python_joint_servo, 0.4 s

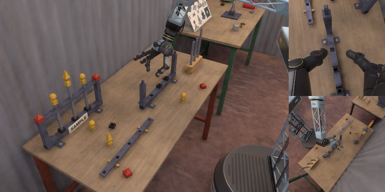R joints -17 69 -47 104 101 68 -57, 755 -74 187, 31 44 -85, 86 -51 5, 45, tips 0 -35 176, 30 125 157, 0 34 178, -30 117 163. Torso joints 689. Base. Camera 519 1135 964, 18 -77 -61, -97 -23 0
arm.servo_j([-0.294, 1.207, -0.814, 1.808, 1.771, 1.190, -1.001])
arm.gripper.move(0.045)
arm.move_thumb(0.000, -0.035, 0.176)
arm.move_index(0.030, 0.125, 0.157)
arm.move_middle(0.000, 0.034, 0.178)
arm.move_ring(-0.030, 0.117, 0.163)
torso.move(0.689)
base.move(0.000, 0.000, 0.000)

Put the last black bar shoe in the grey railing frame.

arm.servo_j([-0.464, 1.083, -0.831, 1.890, 1.837, 1.040, -0.749])
arm.gripper.move(0.046)
arm.move_index(0.030, 0.124, 0.157)
arm.move_ring(-0.030, 0.121, 0.160)
torso.move(0.690)
